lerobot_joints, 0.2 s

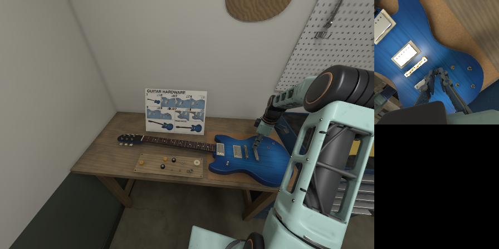R joints 16 42 8 87 -7 51 -76, 580 -100 88, 0 0 -100, 94 -33 0, 14. Torso joints 424. Base. Head 15 42. Camera 1 157 687, 72 19 -67, 26 -97 0
{"j1.pos": 16.0, "j2.pos": 42.2, "j3.pos": 8.4, "j4.pos": 87.4, "j5.pos": -7.4, "j6.pos": 50.7, "j7.pos": -75.8, "grip.pos": 10, "t1.pos": 423.5, "forward.pos": 0.0, "left.pos": 0.0, "turn_left.pos": 0.0, "pan.pos": 15.0, "tilt.pos": 42.0}

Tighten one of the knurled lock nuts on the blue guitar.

{"j1.pos": 12.0, "j2.pos": 41.9, "j3.pos": 2.6, "j4.pos": 87.6, "j5.pos": -2.5, "j6.pos": 50.4, "j7.pos": -54.7, "grip.pos": 7, "t1.pos": 423.5, "forward.pos": -0.2, "left.pos": -0.1, "turn_left.pos": 0.0, "pan.pos": 15.0, "tilt.pos": 42.0}
